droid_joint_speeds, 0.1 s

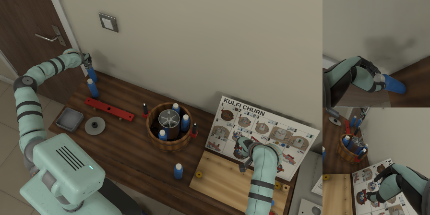R joints 66 72 -40 81 131 -88 -6, 558 -317 290, 0 0 -100, 59 81 0, 20, tips 13 16 105, 13 62 105, 6 37 62. L joints 78 81 -99 65 95 -40 55, 568 590 134, 0 0 -100, -85 -53 0, 21, tips 13 -23 105, 18 -56 106, 3 -55 105. Torso joints 266. Base. Camera 64 -359 1352, 38 33 -86, 61 -79 -4

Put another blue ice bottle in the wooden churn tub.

[0.00, 0.00, 0.00, 0.00, 0.00, 0.00, 0.00, 0.75, 0.000, 0.000, 0.000, 0.000, 0.000, 0.000, 0.000, 0.000, 0.000, 0.00, 0.00, 0.00, 0.00, 0.00, 0.00, 0.00, 0.93, 0.010, -0.066, -0.020, 0.001, 0.050, -0.017, -0.010, 0.019, -0.008, 0.000, 0.000, 0.000, 0.00]
